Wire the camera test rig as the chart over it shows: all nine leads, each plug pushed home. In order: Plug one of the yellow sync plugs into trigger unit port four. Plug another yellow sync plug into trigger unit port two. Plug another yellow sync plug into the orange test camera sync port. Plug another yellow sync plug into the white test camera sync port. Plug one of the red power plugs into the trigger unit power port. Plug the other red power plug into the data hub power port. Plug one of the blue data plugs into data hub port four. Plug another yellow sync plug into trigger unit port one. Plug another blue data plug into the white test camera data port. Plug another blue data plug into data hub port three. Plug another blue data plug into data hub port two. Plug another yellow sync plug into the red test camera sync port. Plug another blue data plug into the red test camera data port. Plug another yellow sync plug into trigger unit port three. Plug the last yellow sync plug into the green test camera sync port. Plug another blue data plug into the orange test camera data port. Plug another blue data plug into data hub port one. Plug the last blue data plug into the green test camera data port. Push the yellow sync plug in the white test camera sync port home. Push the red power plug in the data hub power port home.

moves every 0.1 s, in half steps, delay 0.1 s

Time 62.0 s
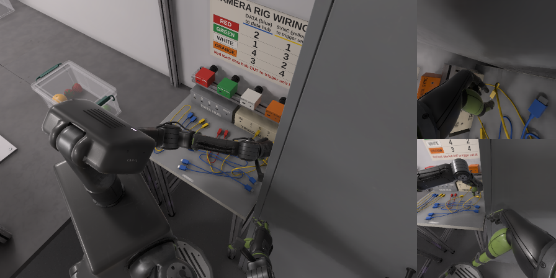C555 R529741327456578544571500570096t515488623i521606624m504606625r487607622l472604602e534678216 L554763413487592536406500465011t515472624i515435625m507457574r490460566l479461559e463722409

L500504503508500494500
L501510504515498490500
L502512503520496486500e497508492
L502516503521496485500e499508491
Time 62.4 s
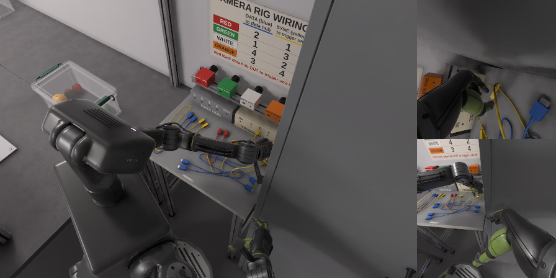C555 R529741327456578544571500570096t515488623i521606624m504606625r487607622l472604602e534678216 L554764414490591541407506464011t515472624i515435625m507457574r490460566l479461559e463724408

L505516504521496485500
L502520503516498491500
L501520504508498494500
L498516504
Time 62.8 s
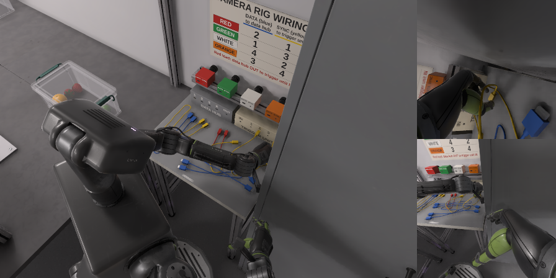C555 R529741327456578544571500570096t515488623i521606624m504606625r487607622l472604602e534678216 L556768415497584554409520464011t515472624i515435625m507457574r490460566l479461559e462726406

L498510501502500499500
hold
L498506504
hold
